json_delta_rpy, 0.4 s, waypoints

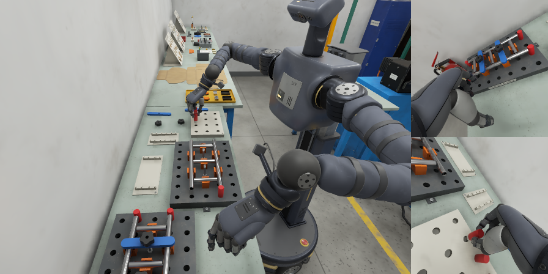R 435 -259 943, 0 0 -100, 97 25 0, 5, tips 15 33 124, 15 62 125, 7 44 69, -10 40 60, -21 40 54. L 552 466 1033, 0 0 -100, -100 0 0, 54, tips 15 0 124, 15 -94 126, 6 -43 74, -10 -40 66, -22 -39 59. Base. Camera 698 717 1504, -25 -78 -57, -95 30 1

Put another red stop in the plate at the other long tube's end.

{"right": {"position": {"x": 16.8, "y": 54.7, "z": 65.1}, "rotation": {"roll": 0.1, "pitch": -0.2, "yaw": -1.3}, "grip": 0.00, "thumb": {"thumb_x": 1.1, "thumb_y": 14.4, "thumb_z": -4.3}, "index": {"index_x": 2.2, "index_y": -14.0, "index_z": -4.5}, "middle": {"middle_x": 0.0, "middle_y": 0.1, "middle_z": -4.0}, "ring": {"ring_x": 0.0, "ring_y": 1.0, "ring_z": -2.4}, "little": {"little_x": -0.3, "little_y": 0.8, "little_z": -2.7}}, "left": {"position": {"x": -0.2, "y": 0.4, "z": -0.4}, "grip": 0.56, "thumb": {"thumb_x": 0.1, "thumb_y": -0.1, "thumb_z": 0.0}, "index": {"index_x": 0.0, "index_y": -0.2, "index_z": 0.0}, "middle": {"middle_x": 0.1, "middle_y": -0.1, "middle_z": -0.6}, "ring": {"ring_x": 0.0, "ring_y": 0.1, "ring_z": 0.0}, "little": {"little_x": 0.3, "little_y": 0.0, "little_z": -0.6}}}
